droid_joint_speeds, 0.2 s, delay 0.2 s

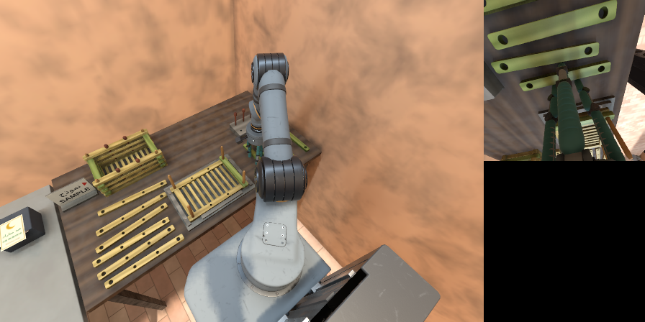R joints 46 -13 61 102 -5 20 22, 480 -314 17, 0 0 -100, -87 -49 0, 47. Torso joints 856. Base. Camera -1 125 861, 48 -35 -80, -59 -80 0

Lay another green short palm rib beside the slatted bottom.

[0.01, -0.01, 0.00, 0.00, 0.00, 0.00, -0.04, 0.95, 0.000, 0.000, 0.000, 0.00]
